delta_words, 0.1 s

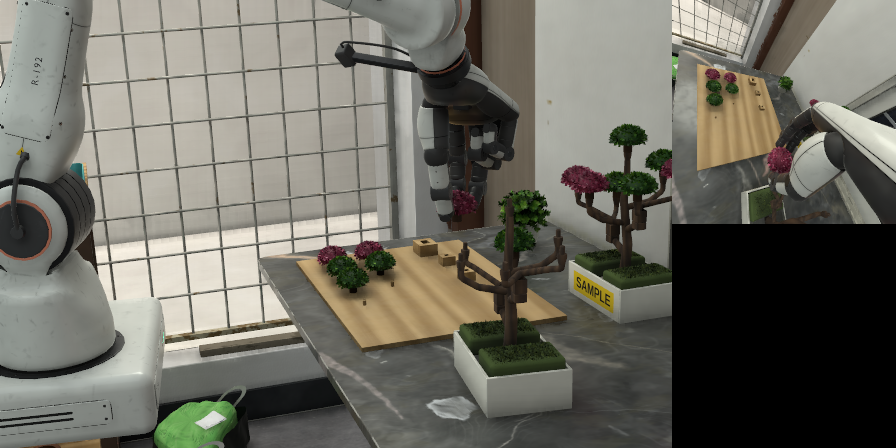R 143 322 1235, 0 100 -2, 47 2 88, 45, tips 21 30 176, 34 96 178, 9 97 178, -15 61 80, -32 59 72. Base. Camera 544, -1 27 96, 100 6 0

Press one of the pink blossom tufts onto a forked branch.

R right 6 down 5 near 24 ccw 1 close 14t501516497i499493498m501493498r500500500l501500500
